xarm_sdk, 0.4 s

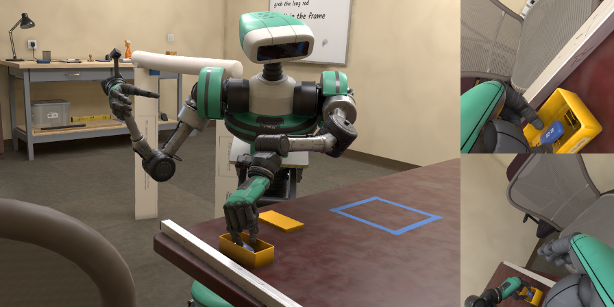R 485 -340 296, 38 92 -12, 91 -39 -12, 96, tips 15 -12 123, 21 106 124, 4 106 125, -13 107 122, -28 104 102. L 778 -25 40, 22 21 -95, -69 72 0, 9, tips 15 -30 125, 15 -63 126, 6 -44 64, -10 -42 57, -22 -41 52. Camera 1767 39 464, -97 -10 -23, -11 99 3
right.set_servo_cartesian([485.1, -339.8, 296.4, -136.1, -80.4, 23.5])
right.set_gripper_position(850)
right.move_thumb(14.9, -12.0, 123.1)
right.move_index(21.1, 105.6, 124.2)
right.move_middle(3.9, 106.3, 125.3)
right.move_ring(-12.6, 106.7, 121.6)
right.move_little(-28.1, 104.3, 102.2)
left.set_servo_cartesian([777.8, -24.6, 40.0, -179.9, 17.8, -136.2])
left.set_gripper_position(77)
left.move_thumb(14.7, -29.9, 124.6)
left.move_index(15.5, -62.9, 126.0)
left.move_middle(6.5, -44.3, 64.4)
left.move_ring(-10.2, -42.5, 57.4)
left.move_little(-21.5, -40.8, 52.3)

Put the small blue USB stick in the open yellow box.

right.set_servo_cartesian([485.1, -339.7, 296.4, -136.3, -80.4, 23.6])
left.set_servo_cartesian([777.7, -24.6, 40.0, -179.9, 17.8, -136.2])
left.set_gripper_position(112)
left.move_thumb(14.8, -28.2, 124.6)
left.move_index(15.0, -65.8, 125.9)
left.move_middle(6.3, -44.2, 65.1)
left.move_ring(-10.5, -41.9, 57.8)
left.move_little(-21.2, -40.8, 52.3)
